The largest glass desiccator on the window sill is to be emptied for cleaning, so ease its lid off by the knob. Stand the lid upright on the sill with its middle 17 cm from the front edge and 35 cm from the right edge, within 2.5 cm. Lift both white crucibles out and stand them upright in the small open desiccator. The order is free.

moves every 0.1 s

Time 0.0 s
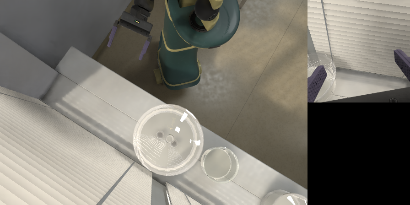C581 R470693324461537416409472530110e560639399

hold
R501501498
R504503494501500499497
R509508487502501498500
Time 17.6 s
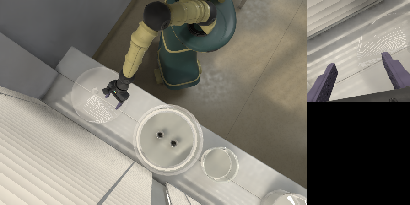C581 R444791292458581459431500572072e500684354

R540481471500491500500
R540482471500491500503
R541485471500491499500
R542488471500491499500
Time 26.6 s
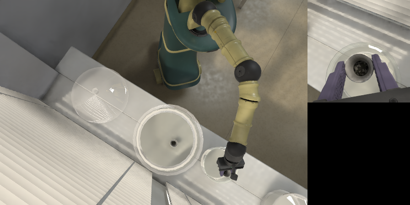C581 R589786204508583444401500486042e591715312

R509536496499497500500
R503528499
R500517500
R499507501
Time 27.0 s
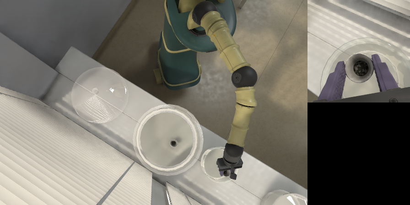C581 R592799203510582444401500483042e591722310

R499502501
hold
hold
R500505500
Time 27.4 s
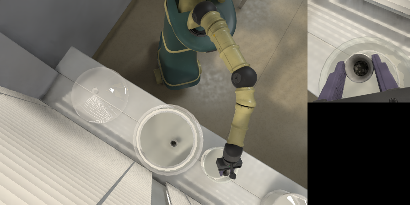C581 R592799203510582444401500483042e591722310

R500511500
R499521500
R499529500
R500534500
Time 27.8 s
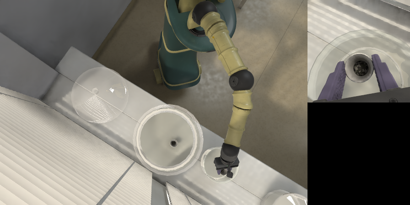C581 R592810203510582444401500483042e590727308

R500533500
R500530501
R500526501
R500518500
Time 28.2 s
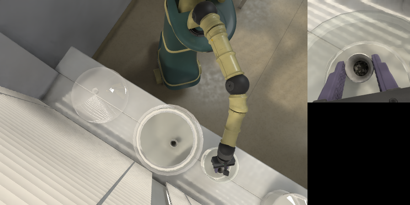C581 R592823204510582444401500483042e589736306

R500512500
R500508501
R500506500
R500503500
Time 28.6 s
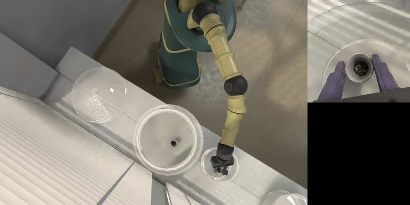C581 R592825203510582444401500483042e589739305

hold
hold
R500500500500500500500
hold
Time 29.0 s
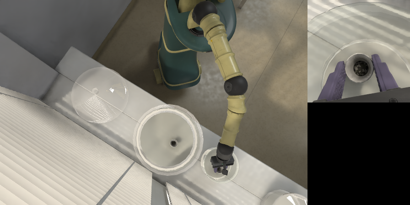C581 R592825203510582443401500483042e589739305

hold
hold
R500500500500500500515
R500500500500500500512
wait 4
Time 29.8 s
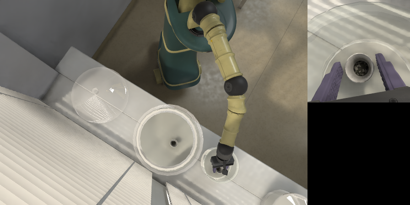C581 R592825203510582443401500483054e589739305

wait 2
R500496500
R500490500501500500500
R500477501
R500465501
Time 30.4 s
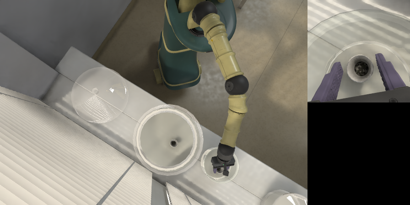C581 R592821203510582444401500483054e589735306

R500455501
R499450501
R496447502
R492449505501501500504
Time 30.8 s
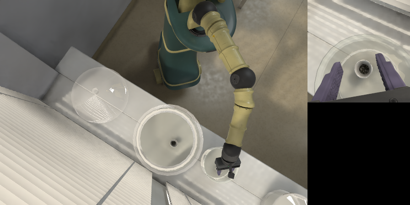C581 R591800204510582444401500483054e590721309

R481455511503503501500
R470464517505505501500
R460476522506507501500
R454488525507508500500
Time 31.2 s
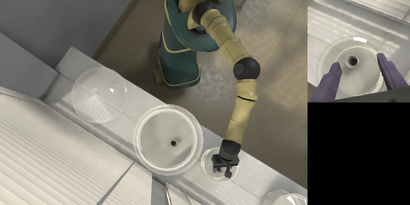C581 R579784211505586448400500490058e588708314

R453497527507508500500
R452500527507508501503
R452501528507508500500
R452501528507508500503
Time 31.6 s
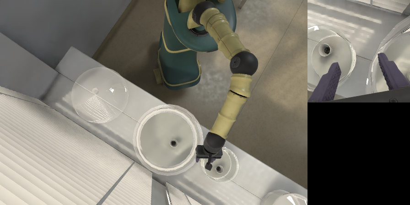C581 R558783222500590457400501502061e582700316

R452500527507508500500
R453501527508507499500
R454505526507507499500
R457512525507507500500
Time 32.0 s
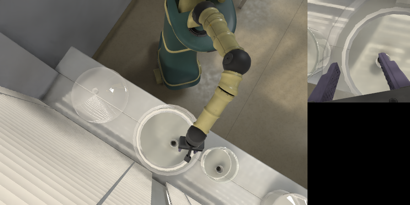C581 R537784234496594467401501514064e573696317

R467524520505506500500
R478535514503504499505
R488539507502502499500
R495537503501501500500
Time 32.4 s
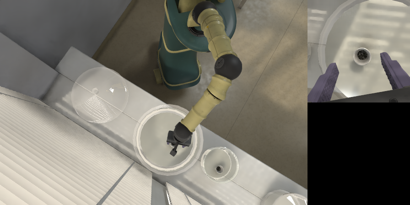C581 R527798240495596473402501520069e567702313

R500527500500500501497
R501516500
R500507500500500500500
hold
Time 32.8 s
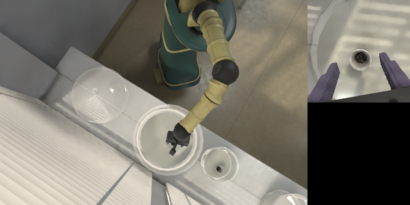C581 R526806240495596473402500520066e567706310

hold
hold
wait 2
R500503500
R500507500
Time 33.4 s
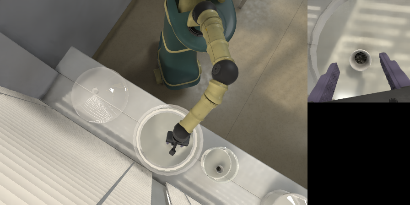C581 R527807240495596473402500520066e566706310

R500514500
R500519500500500500503
R501521501
R501519500500500500496
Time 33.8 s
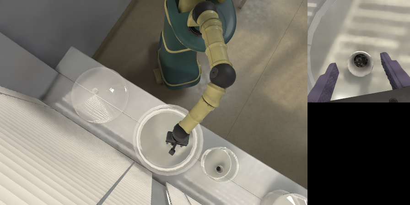C581 R527815240495596473402500520069e565711308

R500514501
R499509500500500500496
hold
R500501500
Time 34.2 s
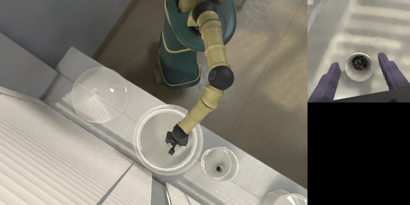C581 R527819240495596473402500520061e565714307

hold
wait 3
R500500501500500500496
hold
R500500500499500500496
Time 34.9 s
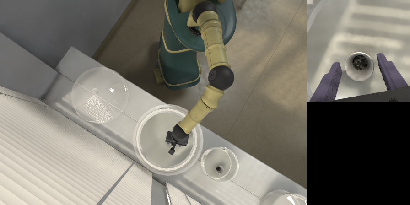C581 R527819240495596473402500520054e565713307

hold
R500499500500500500496
hold
R500500500500500500496
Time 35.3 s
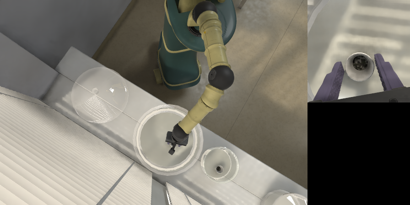C581 R527819240495596473402500520046e565713307

hold
R500500501500500500496
hold
R500499500500500500496
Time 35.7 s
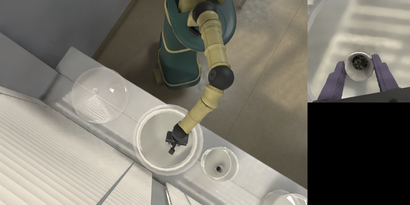C581 R527819240495596473402500520041e565713307

hold
R500500500500500500496
hold
R500499500500500500496
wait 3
R500495500
